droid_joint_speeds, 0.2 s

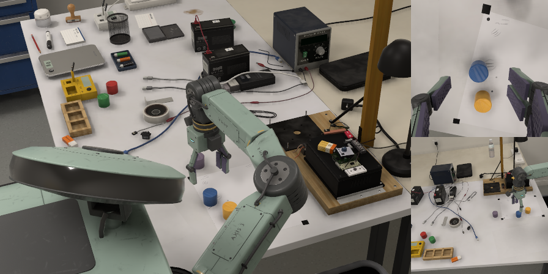R joints -23 112 -93 78 -68 92 -4, 483 523 99, 0 0 -100, 97 26 0, 81. Torso joints 518. Camera 69 -756 1174, 25 77 -58, 94 -33 -4

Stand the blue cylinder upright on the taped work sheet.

[0.01, -0.04, -0.03, 0.05, -0.03, -0.05, 0.02, 0.35, 0.000]
